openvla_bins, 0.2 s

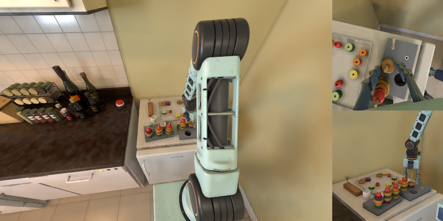R 187 86 805, 22 55 81, 60 58 -56, 55. Base. Camera 718, 0 -70 -72

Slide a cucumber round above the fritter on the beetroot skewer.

128 111 111 128 128 128 101 128 128 128
